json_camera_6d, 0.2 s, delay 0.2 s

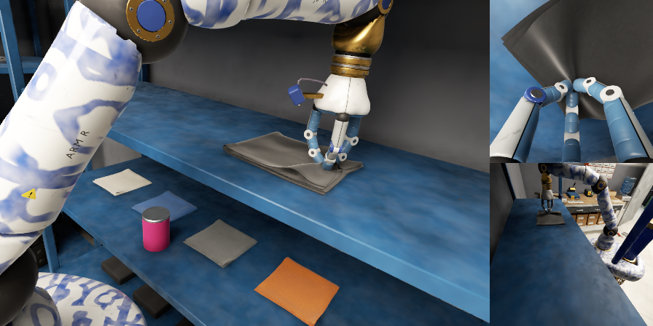R 148 -4 524, -10 91 39, 14 -37 92, 2, tips 0 -6 147, 9 6 147, -8 6 147. Camera 1424, 10 -92 -39
{"arm": {"position": [0.148, -0.004, 0.524], "rotation": [-0.985, -0.151, 0.089, 0.140, -0.374, 0.917], "gripper": 0.002, "thumb": [0.000, -0.006, 0.147], "index": [0.009, 0.006, 0.147], "middle": [-0.008, 0.006, 0.147]}}

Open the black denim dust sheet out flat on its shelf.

{"arm": {"position": [0.149, -0.006, 0.524], "rotation": [-0.984, -0.151, 0.089, 0.140, -0.374, 0.917], "gripper": 0.017, "thumb": [0.000, 0.004, 0.137], "index": [-0.009, -0.006, 0.132], "middle": [0.008, -0.004, 0.132]}}
